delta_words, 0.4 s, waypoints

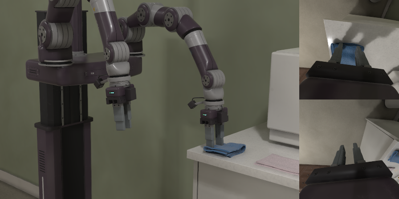R -75 388 1456, 10 99 -9, 46 3 89, 26. L 233 499 1644, 6 100 -6, 73 0 68, 40. Camera 1434, 0 21 98, 100 -1 0

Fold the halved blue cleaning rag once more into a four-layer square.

R right 1 near 1 tipaway 0 L right 2 up 66 away 11 tipaway 0 open 1
